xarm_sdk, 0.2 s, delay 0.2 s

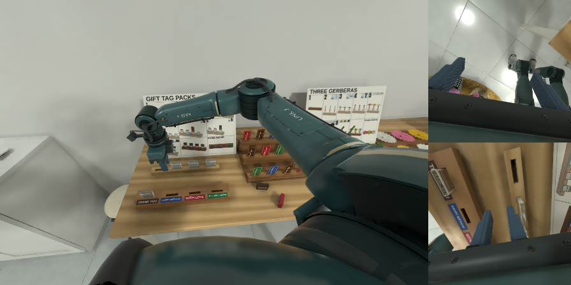R 502 -39 103, 0 0 -100, 92 -38 0, 25. L 352 378 213, 0 0 -100, 0 -100 0, 110. Base. Head -28 42. Camera 103 -39 537, 65 -35 -67, -47 -88 0
right.set_servo_cartesian([501.6, -39.5, 103.1, 180.0, -0.2, 67.4])
right.set_gripper_position(190)
left.set_servo_cartesian([351.7, 378.2, 212.9, 179.8, -0.1, 0.0])
left.set_gripper_position(850)
base.move(0.0, 0.0, 0.0)
head.move(-28.1, 42.1)

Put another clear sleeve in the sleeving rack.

right.set_servo_cartesian([529.4, -82.3, 94.2, 179.9, -0.1, 67.4])
base.move(-0.1, 0.0, 0.0)
